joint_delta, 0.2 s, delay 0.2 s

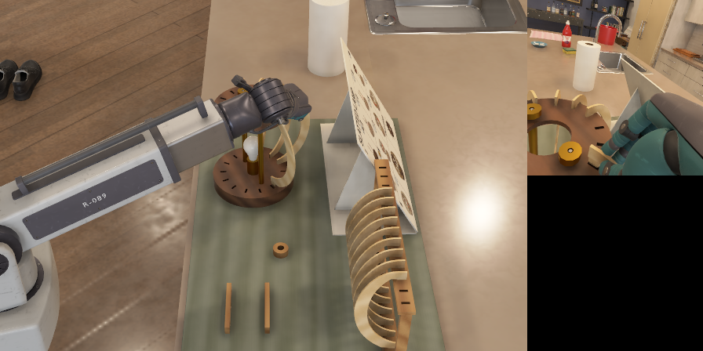R joints -8 103 97 41 -71 -21, 662 236 1180, -14 43 -89, 83 55 13, 0, tips 15 40 122, 23 56 122, 7 53 123, -8 29 64, -17 31 56. Torso joints 709. Base. Camera 277 -1150 2233, 19 74 -65, 97 -26 -1

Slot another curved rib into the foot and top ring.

R496497492485521523500t500515494i499495499m498490495r500500499l500500500
